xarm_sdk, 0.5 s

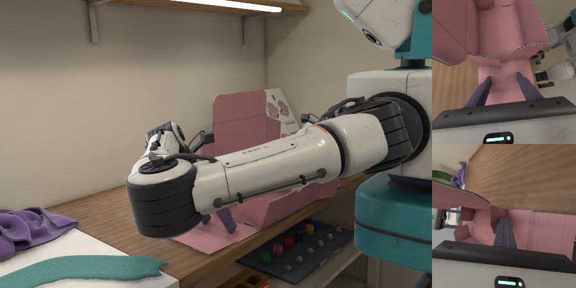R 448 -147 44, 34 66 -67, -1 -71 -71, 0. L 423 176 19, -1 -53 -85, -100 2 0, 71. Base. Camera -168 806 380, 67 -72 -20, -74 -67 -4
right.set_servo_cartesian([447.5, -146.9, 44.2, -133.4, -13.3, -14.5])
right.set_gripper_position(0)
left.set_servo_cartesian([423.5, 176.0, 19.0, -179.9, -32.2, -91.2])
left.set_gripper_position(473)
base.move(0.0, 0.0, 0.0)

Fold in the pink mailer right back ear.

right.set_servo_cartesian([452.7, -114.5, 49.1, -133.6, -13.7, -14.9])
left.set_servo_cartesian([423.5, 176.2, 8.1, -179.9, -31.7, -91.0])
left.set_gripper_position(463)
base.move(0.1, 0.0, 0.0)
